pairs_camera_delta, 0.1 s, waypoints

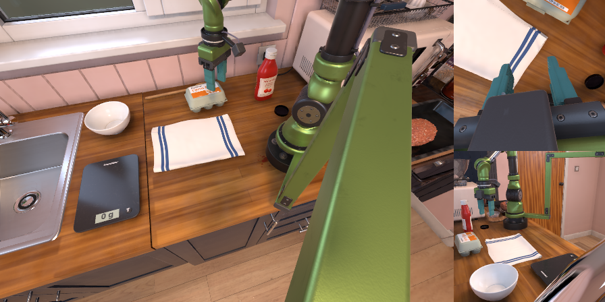R -34 -225 608, -1 58 81, 54 -68 49, 50. Camera 537, 0 -58 -81

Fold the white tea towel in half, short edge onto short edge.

position x=-9 y=-4 z=-17 rotation rx=-0.1 ry=+0.4 rz=-0.8
